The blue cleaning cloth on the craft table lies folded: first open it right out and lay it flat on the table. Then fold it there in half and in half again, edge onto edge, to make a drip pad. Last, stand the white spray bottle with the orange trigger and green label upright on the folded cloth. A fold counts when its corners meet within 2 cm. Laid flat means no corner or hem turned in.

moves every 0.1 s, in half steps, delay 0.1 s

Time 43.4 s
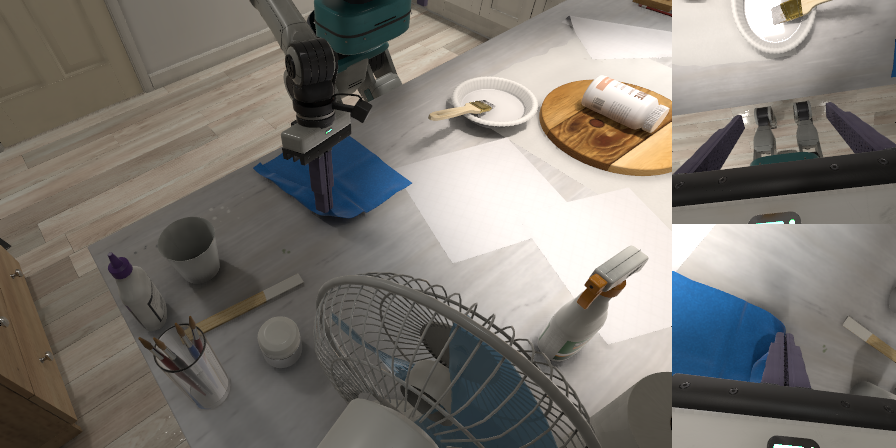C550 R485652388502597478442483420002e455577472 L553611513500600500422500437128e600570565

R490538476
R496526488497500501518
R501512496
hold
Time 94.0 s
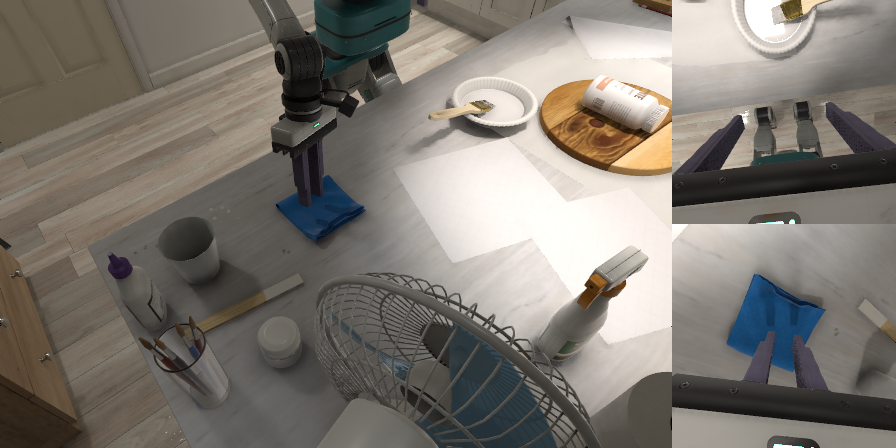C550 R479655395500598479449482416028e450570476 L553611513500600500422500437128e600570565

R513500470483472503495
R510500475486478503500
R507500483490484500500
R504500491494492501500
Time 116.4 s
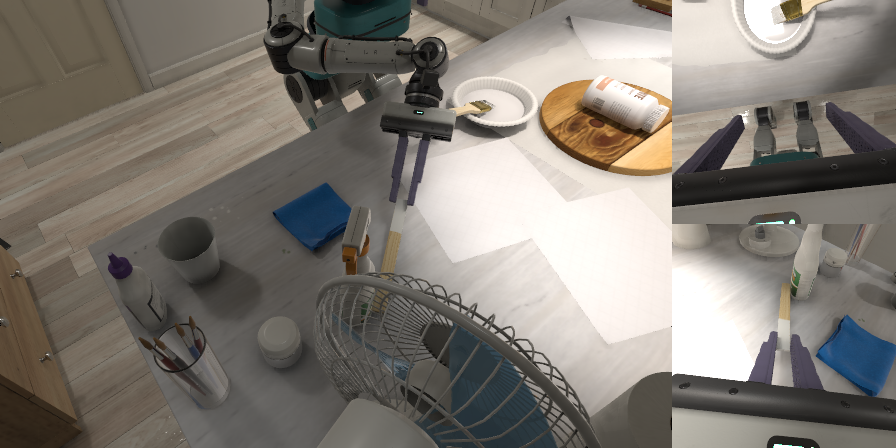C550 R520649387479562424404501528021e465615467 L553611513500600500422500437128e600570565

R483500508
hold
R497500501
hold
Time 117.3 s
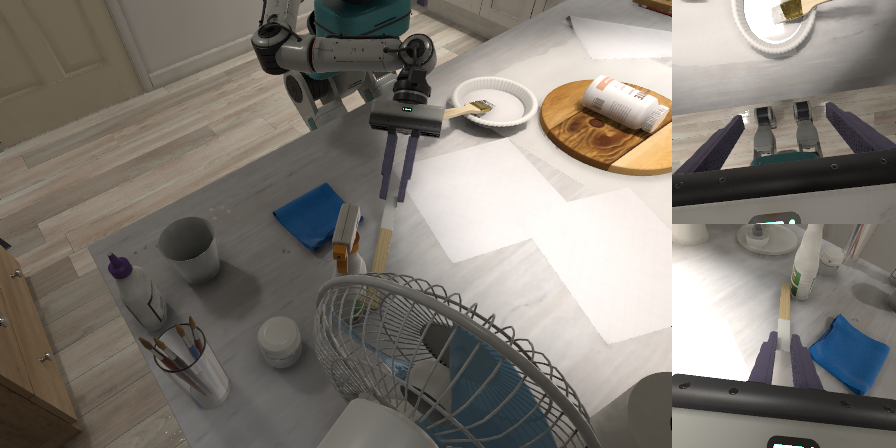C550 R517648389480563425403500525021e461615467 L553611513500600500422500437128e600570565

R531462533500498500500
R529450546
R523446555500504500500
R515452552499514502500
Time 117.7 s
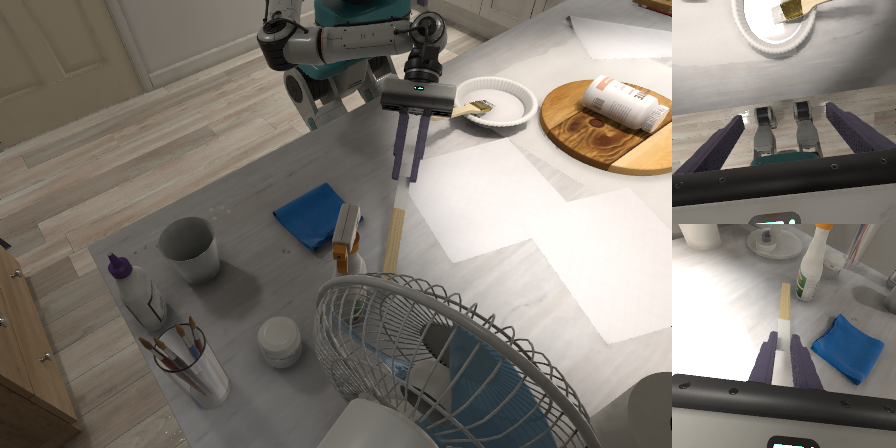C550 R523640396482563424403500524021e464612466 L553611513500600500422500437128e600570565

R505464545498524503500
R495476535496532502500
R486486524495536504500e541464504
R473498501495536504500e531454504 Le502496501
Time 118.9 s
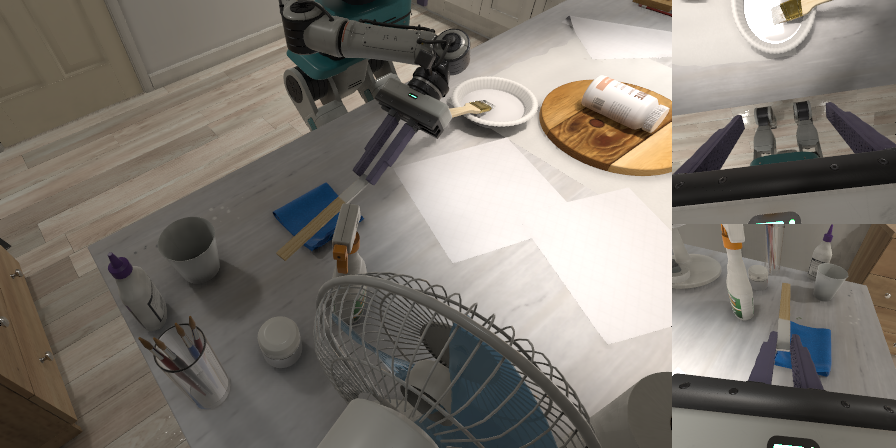C550 R501638390440553439428500570021e475605467 L553611513500600500422500437128e600570565

R426526432495500504500
R424526433495500504500
R426528435495500504500e487510498
R432532436496500502500
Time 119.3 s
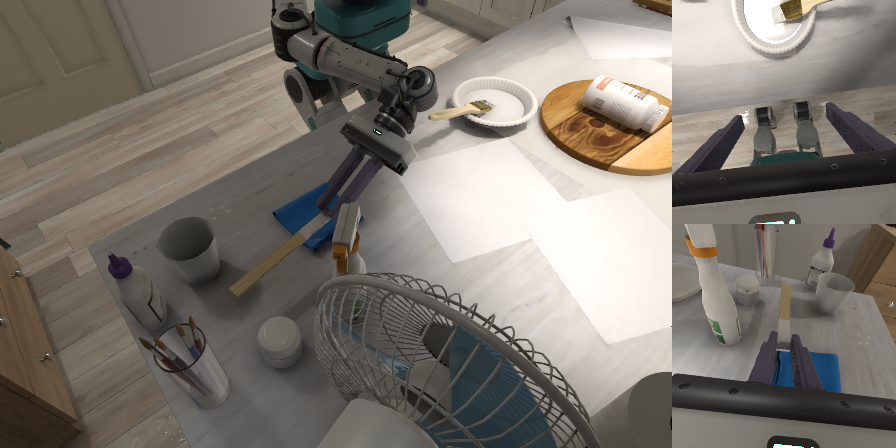C550 R485644375438549439430500571021e470609466 L553611513500600500422500437128e600570565

R442538443496500502500
R457544456
R472546466498498503500
R484542477
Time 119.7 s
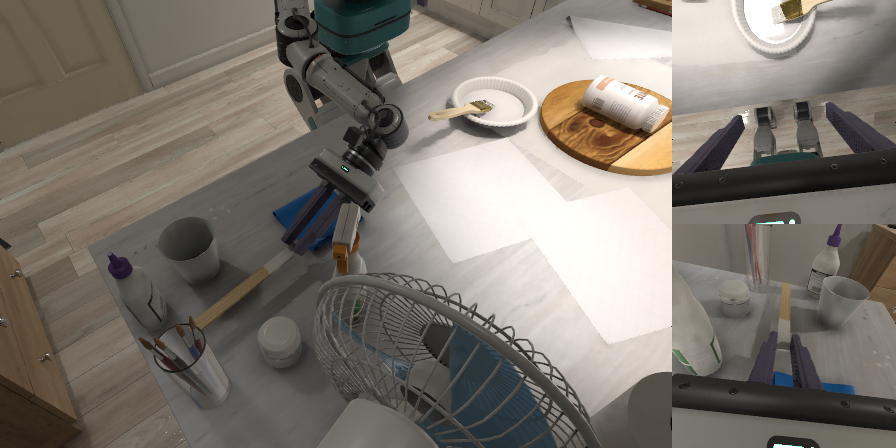C550 R471652363436546439431500572021e473612467 L553611513500600500422500437128e600569565

R494536488
R499524494498498499500
R501514498
R500508500
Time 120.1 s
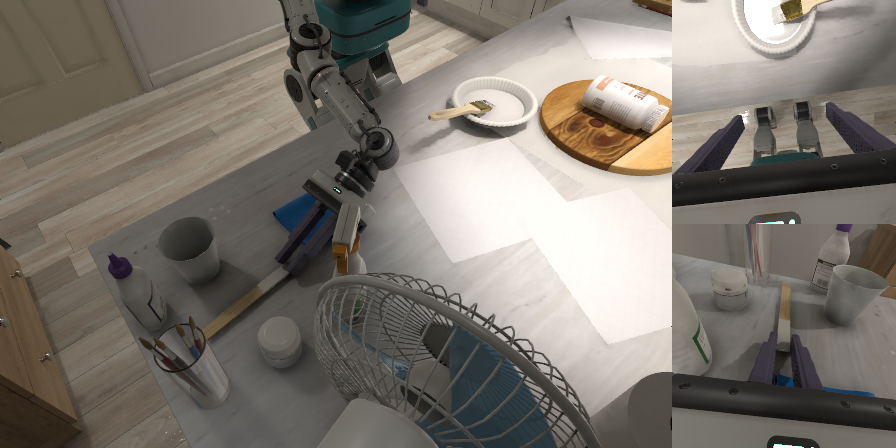C550 R468659360436545438430500571021e478617468 L553611513500600500422500437128e600569565

hold
R502502501
hold
R502502501500500500521
hold
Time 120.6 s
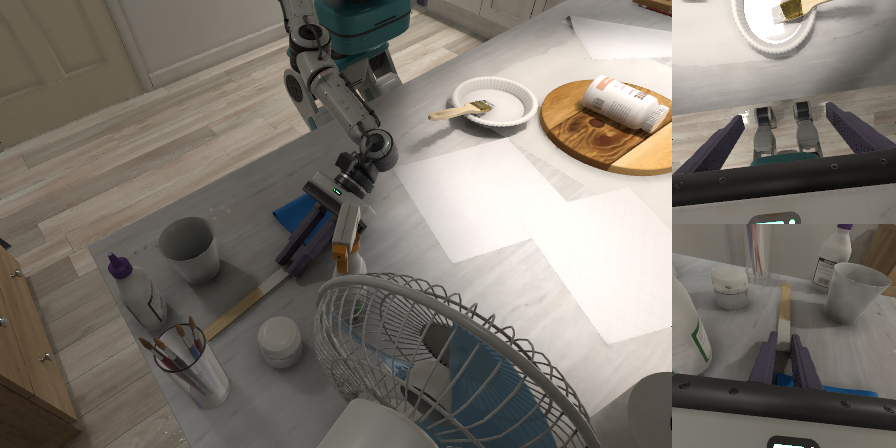C550 R468660360436545437430500571021e478617468 L553611513500600500422500437128e600569565

hold
hold
R497500501
R499486502
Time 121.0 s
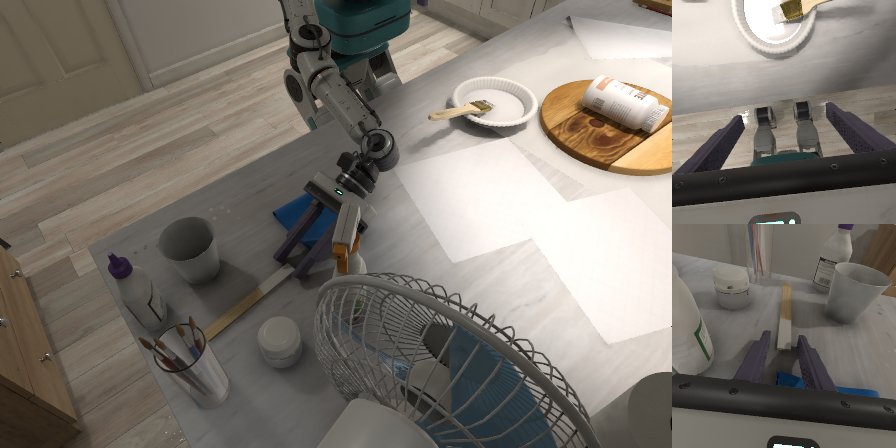C550 R469660360437545437429500571042e478617468 L553611513500600500422500437128e600569565

R502468504500498500504
R512448511500494500500
R524438519500488500509
R543448529500480500500
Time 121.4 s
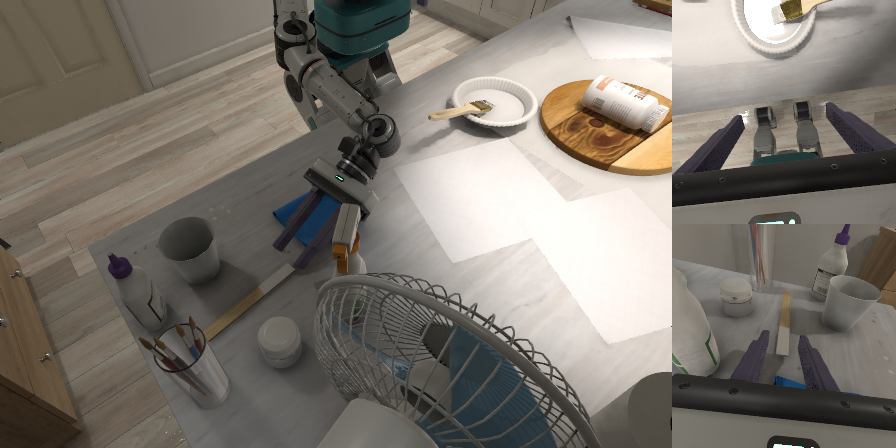C550 R471652362439545435427500568054e471614467 L553611513500600500422500437128e600569565

R557464537500472500511e427476501
R564476534500466500500e438478501
R563488524503464499514
R556498510503464499500
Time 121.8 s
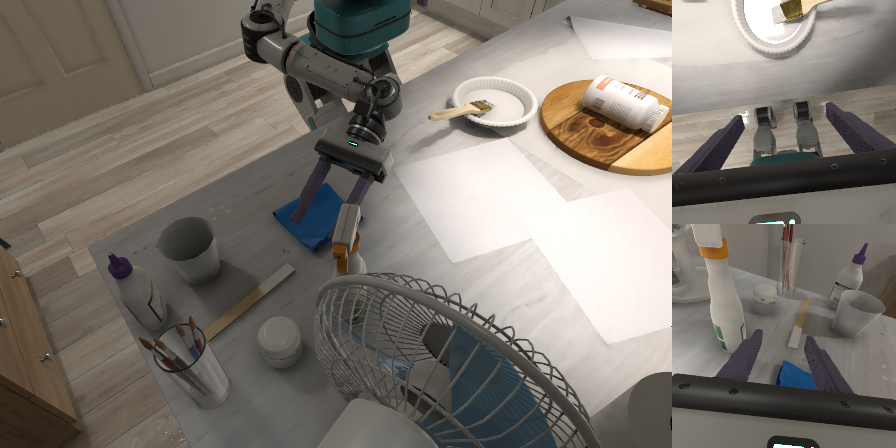C550 R482645368453544424415500553066e455608466 L553611513500600500422500437128e600569565

R550504498500462500513
R547510491500462500500
R547512488500464500507
R540510491501470498500
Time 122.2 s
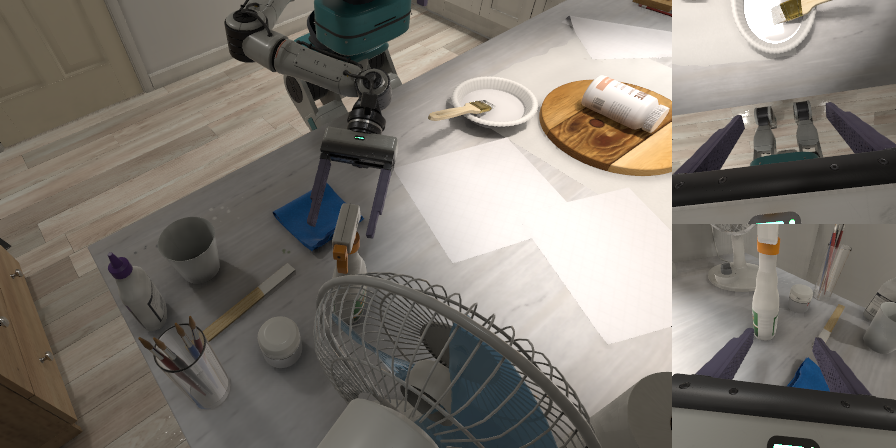C550 R493646369476545414404500527093e447608468 L553611513500600500422500437128e600569565

R528508495501476498500
R515506496500486500500
R504502498
hold
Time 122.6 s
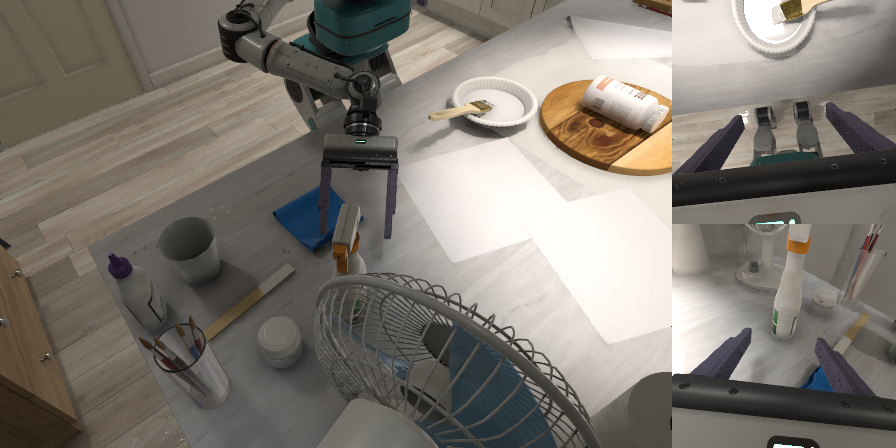C550 R500647367492545411400500509100e443609469 L553611513500600500422500437128e600570565

hold
R500500500
hold
R500502493500498500500
R497506476
R496512456500496500500
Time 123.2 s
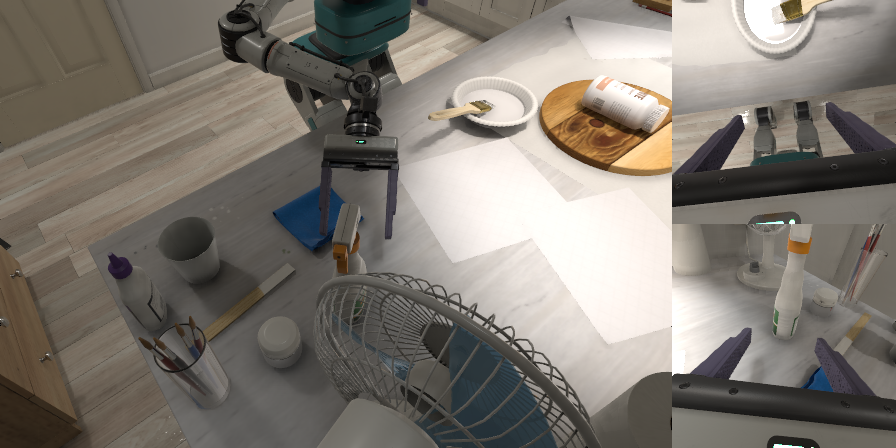C550 R500647367492545411400500509100e443609469 L553611513500600500422500437128e600570565

R495516436500492500500
R494518428500492500497
R493514432
R496510442
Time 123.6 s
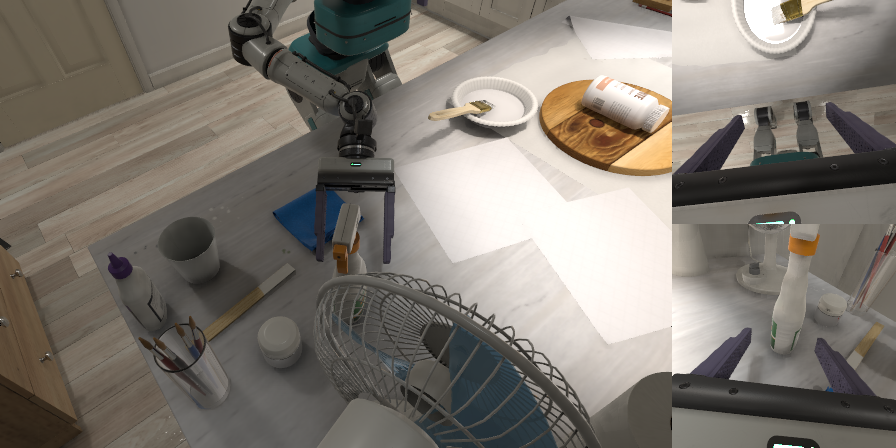C550 R499651354496546411400500505100e449611467 L553611513500600500422500437128e600569565

R499508446500500500494
R499506448500500500495
R499504458
R498502474
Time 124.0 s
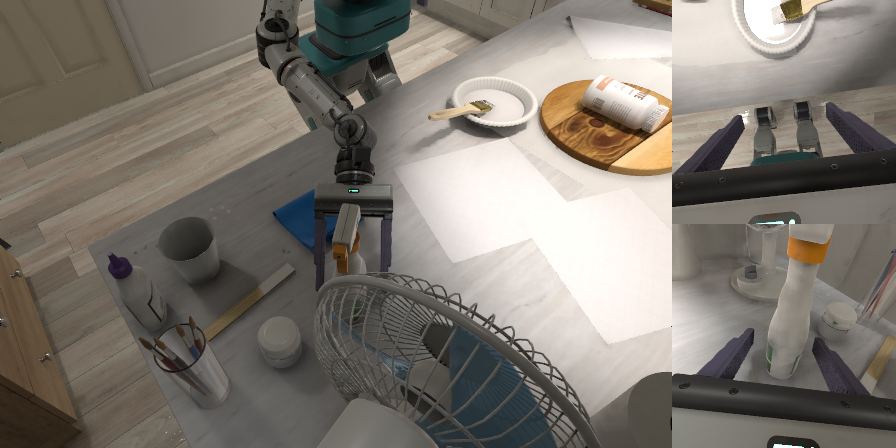C550 R498653341496546411400500504092e464613466 L553611513500600500422500437128e600569565

hold
hold
hold
R500500500500500500460
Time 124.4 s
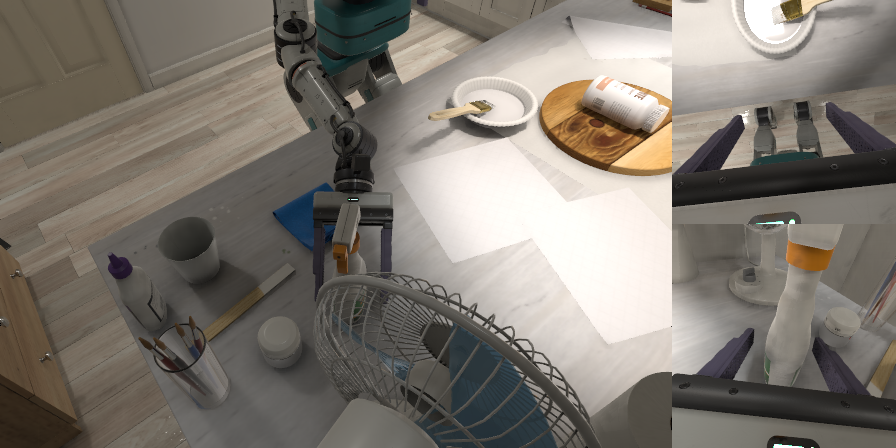C550 R498653338496546411400500504092e471613467 L553611513500600500422500437128e600569565

R501500498500500500460
R500500500498500499460
hold
R498500499500500500460
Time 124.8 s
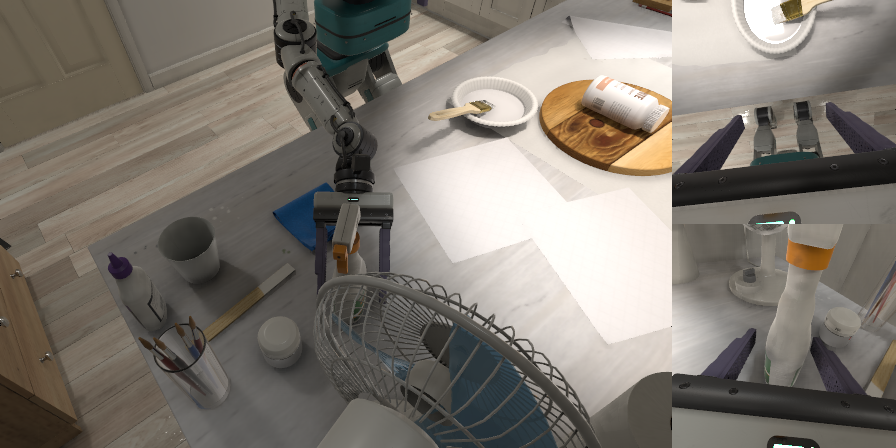C550 R498653338496545411400500504075e471614467 L553611513500600500422500437128e600570565

R501500498500500500460
R503500499500500500490
R500500500500500500460
R500500500500500500490
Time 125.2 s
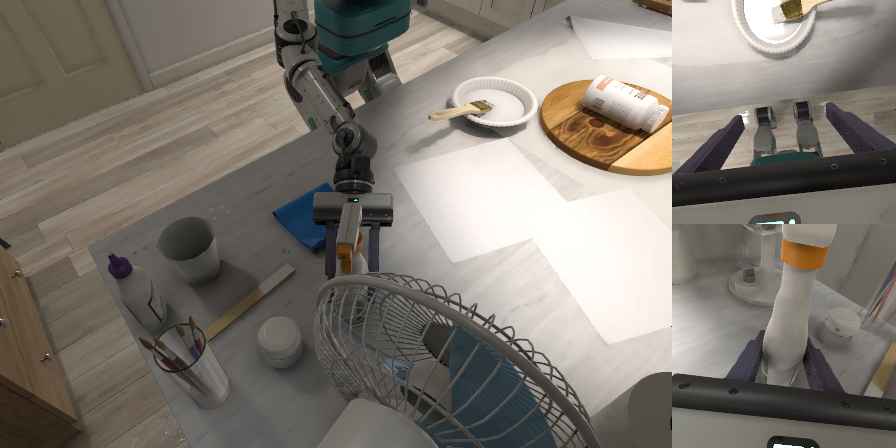C550 R498653338496545411400500504052e471614467 L553611513500600500422500437128e600570565

R500500500500500500490
R500498500500500500490
R501492503
R501482503
R499468504
R501460506
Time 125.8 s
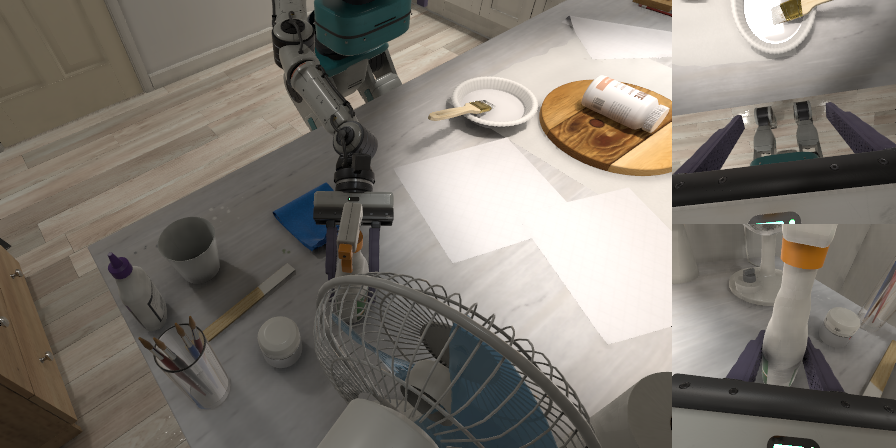C550 R498653338496545411400500504052e470613467 L553611512500600500422500437128e600570565

R501458506
R501468506
R499482504
hold
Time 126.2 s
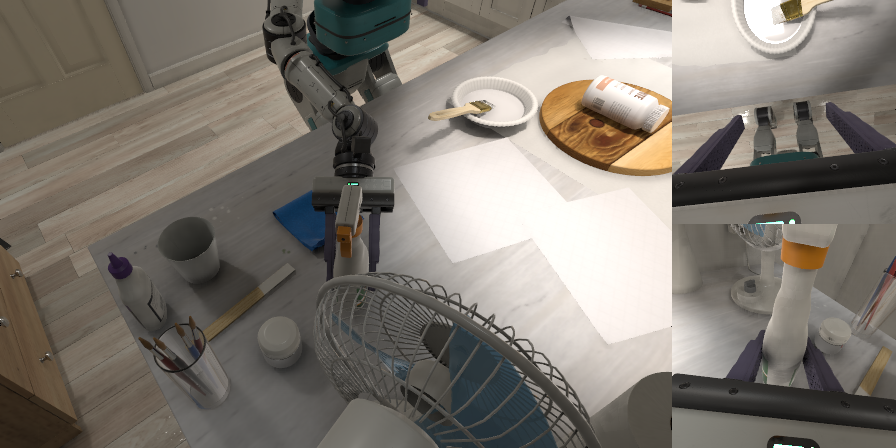C550 R498645339496545411400500504052e466610466 L553611512500600500422500437128e600569565

R500496500
hold
hold
hold
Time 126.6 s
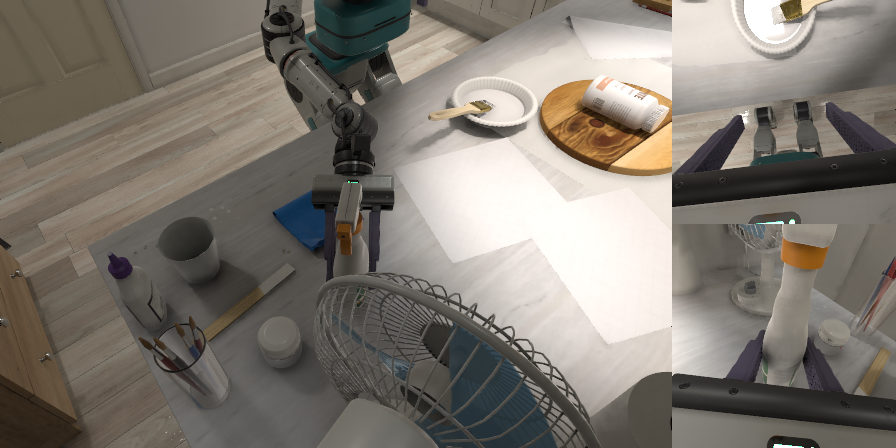C550 R498644339496545411400500504052e465609466 L553611512500600500422500437128e600569565

hold
R499494502
hold
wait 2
R495496518
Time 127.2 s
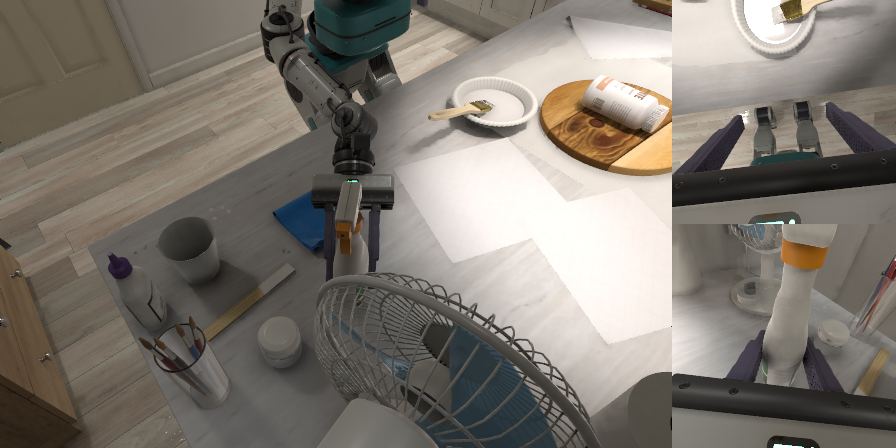C550 R498644339496545411400500504052e465609466 L553611512500600500422500437128e600570565

R487494540500502500500e430486503
R474492562500504500500
R470494579
R468494585500504500500
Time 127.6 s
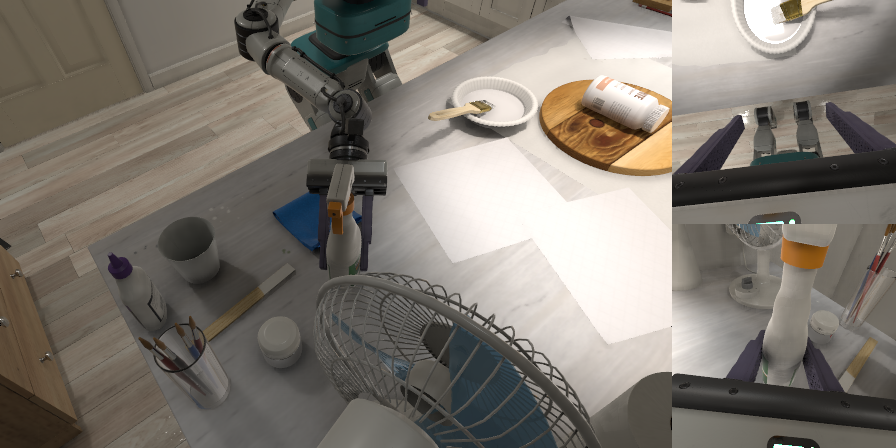C550 R494643350495545411400500506052e452607467 L553611512500600500422500437128e600569565

R467492584501506498500
R468492585503506499500
R468492585502506501500
R468494585500506500500
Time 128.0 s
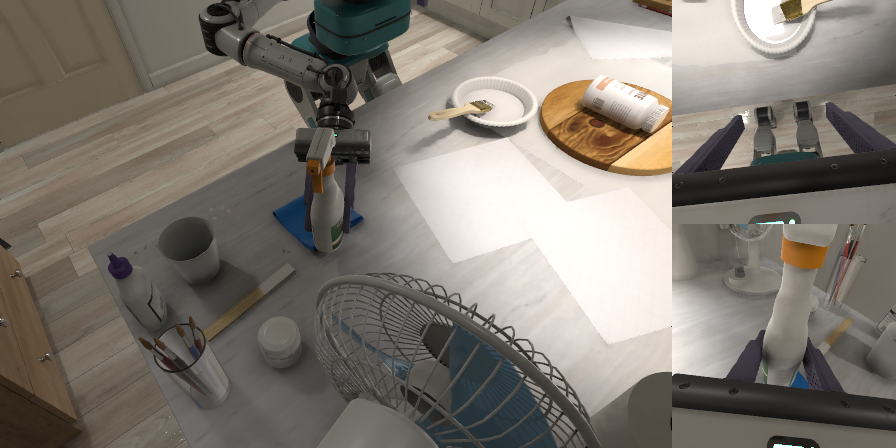C550 R487642369492546411400500509052e434607472 L553611512500600500422500437128e600569565

R469498581500506500500
R476514559
R486532534
R493538517
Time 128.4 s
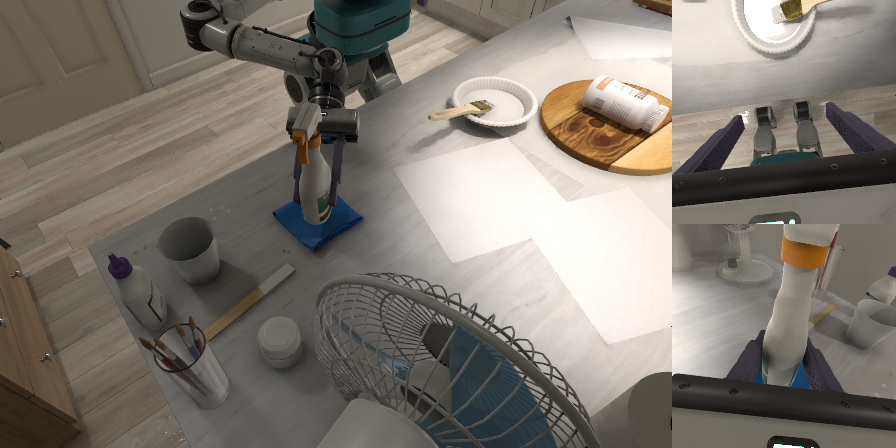C550 R482643383489545411401500512052e423607477 L553611513500600500422500437128e600569565

R497532508
R501520503
R502510501
hold
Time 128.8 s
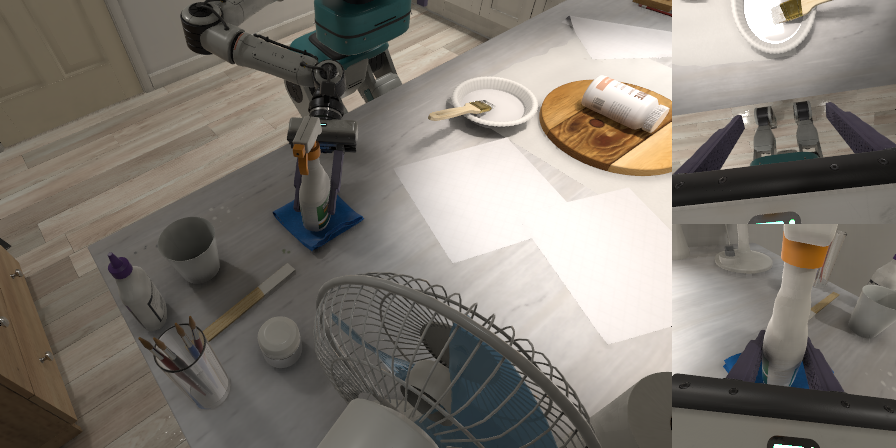C550 R481651385489545412401500512052e422608478 L553611512500600500422500437128e600569565

R499498502
R499498502
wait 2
R500498500500500500540
R500498500500500500540
R502498501500500500540
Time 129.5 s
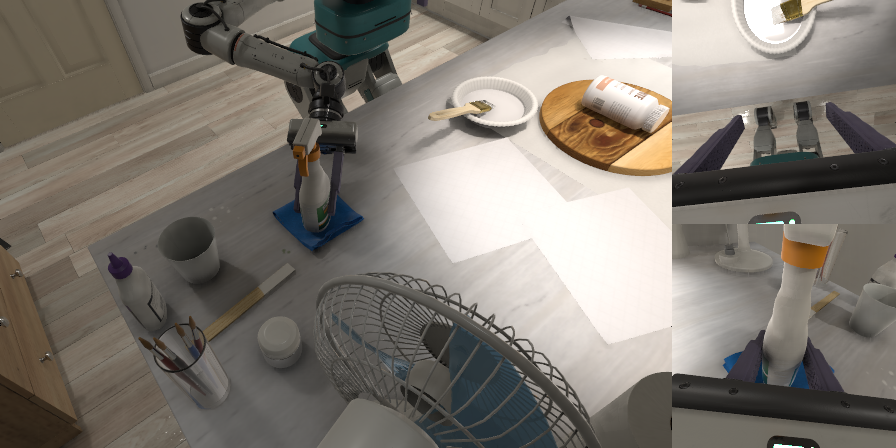C550 R481652385489546412401500512052e422609478 L553611512500600500422500437128e600569565

R501500503500500500536
hold
hold
hold
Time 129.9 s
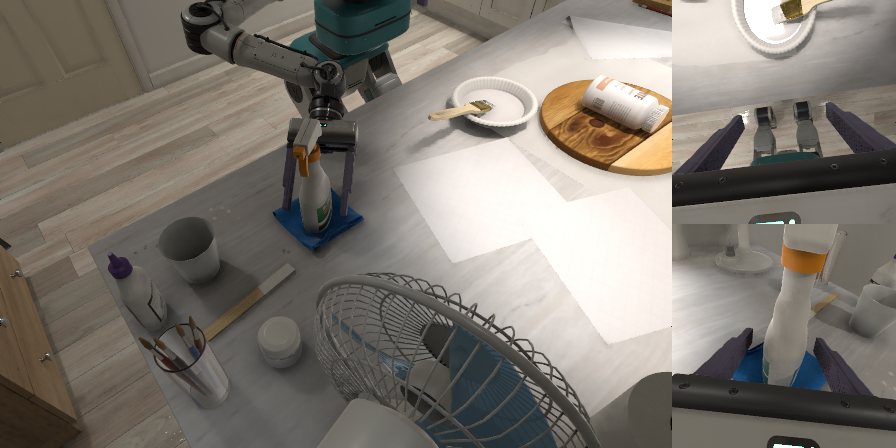C550 R481651385489545412401500512096e422609478 L553611513500600500422500437128e600569565

R500500510
R501496523
R504492539
R507488553
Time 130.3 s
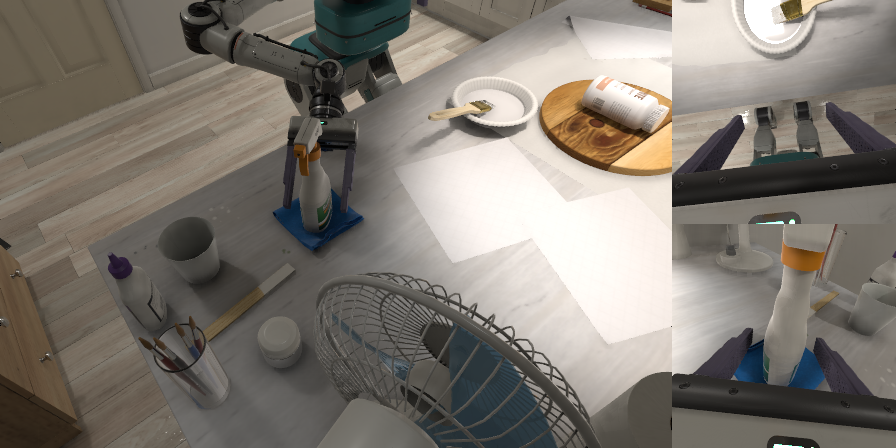C550 R481651387489545412401500512096e421608478 L553611513500600500422500437128e600569565

R509482562503500499500
R508474566507502500500
R508464569513502499500
R510456570516500499500
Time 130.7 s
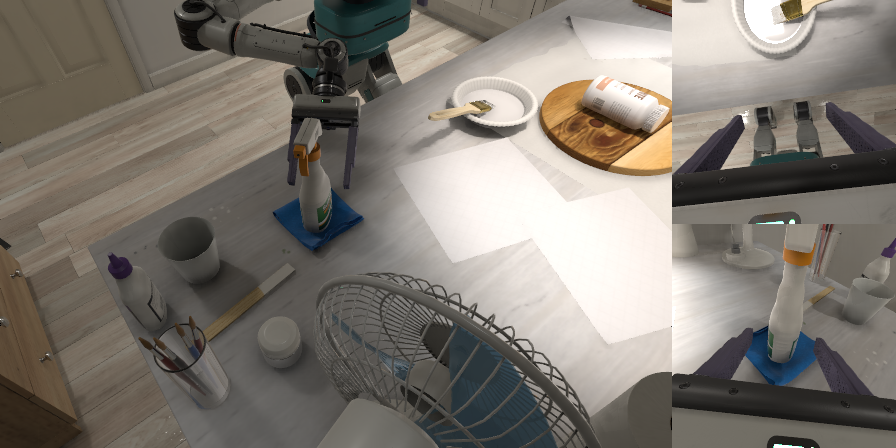C550 R483647401489547413401500512096e418608480 L553611513500600500422500437128e600569565

R507460561516500499500
R505470545513500499500
R503484527
R500494510
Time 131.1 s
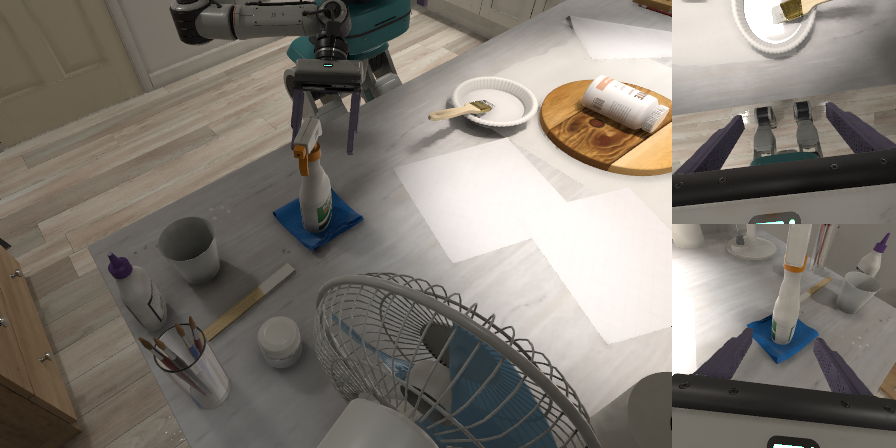C550 R485639414490556418401500512096e417605481 L553611513500600500422500437128e600569565

hold
hold
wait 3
R503500499
hold
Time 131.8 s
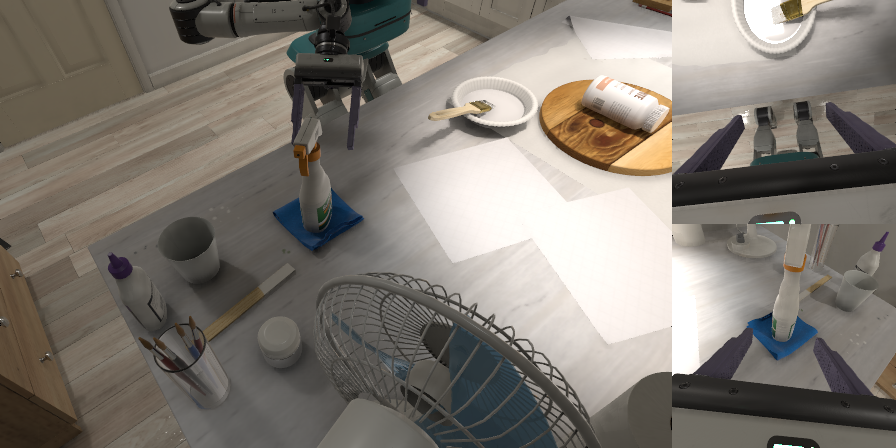C550 R485638415490557418401500512096e417605481 L553611513500600500422500437128e600569565

hold
hold
hold
hold
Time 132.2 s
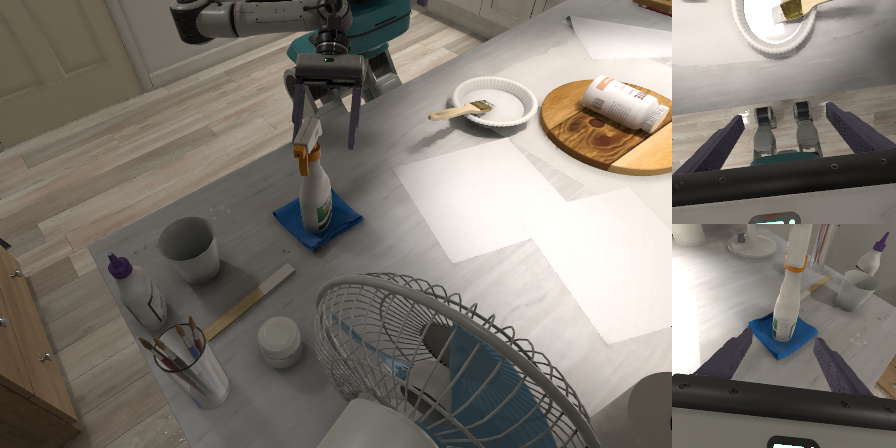C550 R485638415490557418401500512096e418605481 L553611513500600500422500437128e600569565

hold
hold
hold
hold
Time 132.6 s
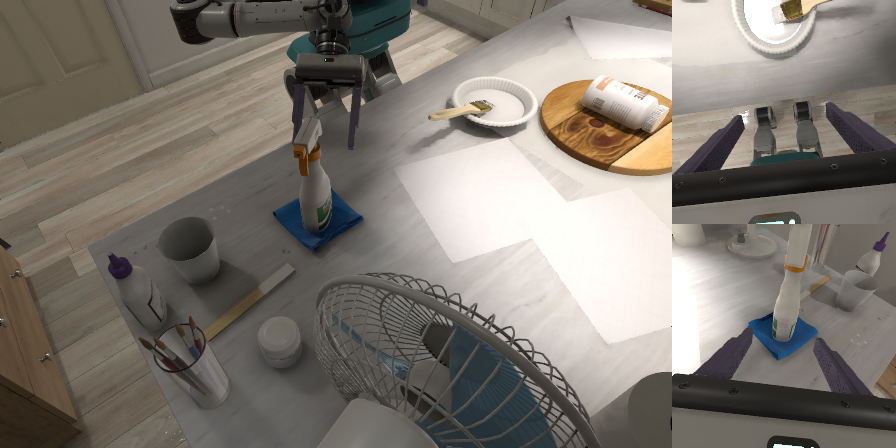C550 R485638415490557418401500512096e418605481 L553611513500600500422500437128e600569565

done
